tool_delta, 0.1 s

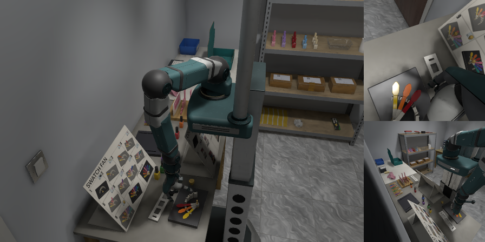R -31 1081 881, 60 80 5, -80 60 -6, 65, tips 15 -7 124, 15 102 125, 6 44 75. Base. Camera 1193, -2 60 80, 100 3 0

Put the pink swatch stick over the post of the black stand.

R475496481498505503482t500513500i500488501m500500500 B500500500
